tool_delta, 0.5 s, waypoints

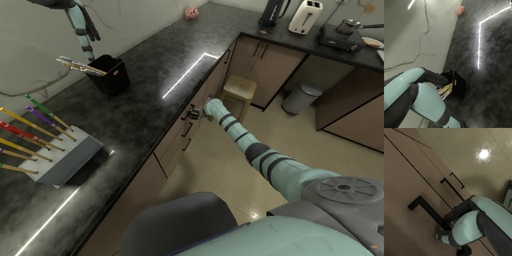R 12 602 494, -87 26 43, 23 97 -12, 7, tips 13 29 104, 18 48 106, 4 48 105. L -232 167 336, 0 100 0, 28 0 -96, 81, tips 13 10 103, 18 -89 104, 3 -90 105. Base. Camera 682, 4 84 54, 100 -5 0

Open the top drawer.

R501502495500499498493t500510497i500490498m500494499 L500500500500500500500 B500500500
